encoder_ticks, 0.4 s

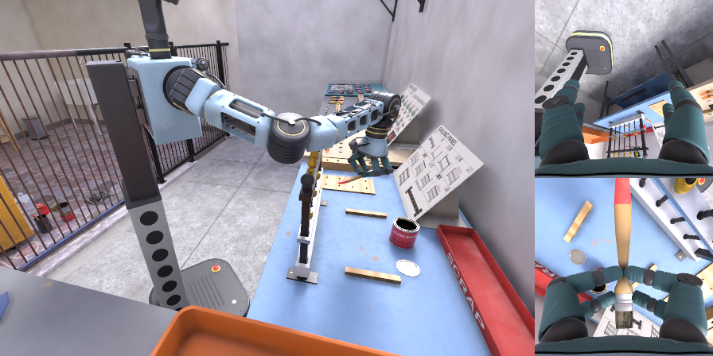R joints 50 56 -36 70 64 -106 -85, 496 -468 233, -10 1 -99, 6 100 0, 1, tips 19 -9 108, 19 8 108, -19 17 108, -19 -17 108. L joints 55 107 -61 107 -60 81 1, 340 438 304, 1 -38 -93, 100 3 0, 112, tips 18 66 131, 19 -66 131, -19 -66 131, -19 66 131. Torso joints 756. Base. Camera -113 -924 618, 44 77 -47, 86 -51 -3
2617,2682,1642,2847,2771,847,1086,1,19,-9,108,19,8,108,-19,17,108,-19,-17,108,2669,3262,1352,3265,1367,2971,2057,112,18,66,131,19,-66,131,-19,-66,131,-19,66,131,756,0,0,2048

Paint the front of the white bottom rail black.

2685,2684,1646,2848,2773,776,1084,0,19,1,99,19,-6,92,-19,-1,94,-19,0,95,2669,3262,1352,3265,1367,2971,2056,112,18,66,131,19,-66,131,-19,-66,131,-19,66,131,756,0,0,2048
